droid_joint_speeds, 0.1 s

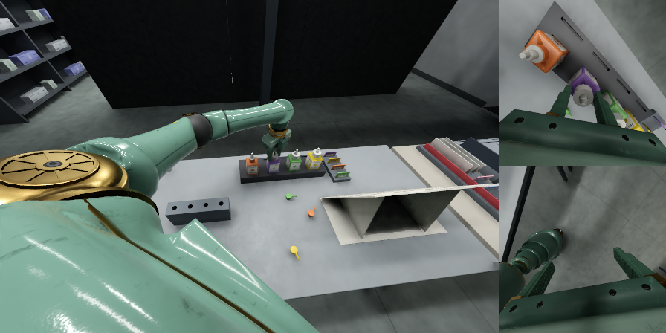R joints 109 13 67 106 23 131 8, 200 -584 439, 0 0 -100, 0 -100 0, 110. L joints 66 34 -66 65 99 -106 137, 562 289 130, 0 0 -100, 97 -22 0, 41. Torso joints 402. Base. Head 39 49. Camera 106 49 636, 51 42 -75, 63 -77 0

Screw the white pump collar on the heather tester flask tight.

[0.00, 0.00, 0.00, 0.01, 0.00, 0.00, 0.00, 0.00, 0.00, 0.00, 0.00, 0.02, 0.02, -0.02, 0.10, 0.62, 0.000, 0.000, 0.000, 0.00, 0.00, 0.00]
